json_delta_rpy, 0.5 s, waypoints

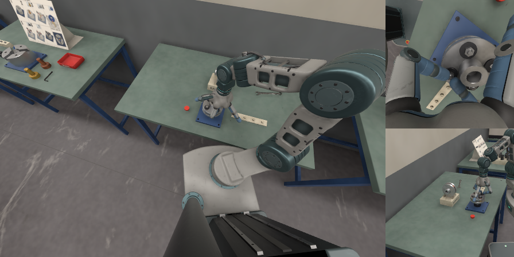R 361 -3 95, 0 1 -100, 81 -59 0, 7, tips 0 -13 127, 124 0 138, 0 13 127, -124 0 138. Base. Camera 0 158 683, 42 -4 -91, -9 -100 0

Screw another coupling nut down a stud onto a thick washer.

{"arm": {"position": {"x": -0.2, "y": -0.1, "z": -4.0}, "rotation": {"roll": -0.4, "pitch": 0.0, "yaw": -61.6}, "grip": 0.05, "thumb": {"thumb_x": 0.0, "thumb_y": 0.1, "thumb_z": 0.7}, "index": {"index_x": -0.1, "index_y": 0.0, "index_z": -0.2}, "middle": {"middle_x": 0.0, "middle_y": -0.4, "middle_z": 0.6}, "ring": {"ring_x": -0.3, "ring_y": 0.0, "ring_z": 0.4}}, "base": {"forward": 0.2, "left": 0.0, "turn_left": 0.0}}
